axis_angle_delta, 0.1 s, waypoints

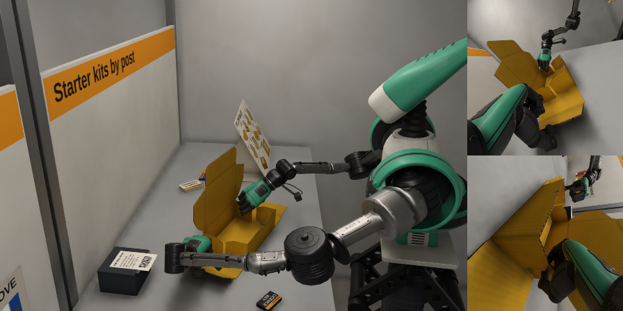R 527 -123 40, 61 -18 -77, 28 96 0, 0, tips 17 36 105, 20 50 107, 6 46 62, -10 43 56, -22 42 51. L 545 218 57, 0 -40 -92, 0 92 -40, 10, tips 17 -14 108, 20 -35 72, 6 -43 74, -10 -40 66, -21 -39 60. Base. Camera 190 1162 809, 26 -89 -38, -96 -28 0

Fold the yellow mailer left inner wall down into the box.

right position: 0.1 -0.2 -1.4; rotation: -0.05 1.00 0.06 0.8; thumb: 0.3 1.8 -1.0; index: 0.3 -1.5 -1.1; middle: 0.0 -0.1 0.0; ring: 0.0 -0.1 0.0; little: 0.0 0.0 0.0
left position: 0.1 -1.4 2.6; rotation: -1.00 0.04 0.06 8.6; gripper: 0.8; thumb: -0.1 -0.2 0.0; index: 0.0 0.0 0.1; middle: 0.0 0.0 -0.1; ring: 0.0 0.0 0.0; little: 0.0 0.0 0.0
base: 0.0 0.0 0.0
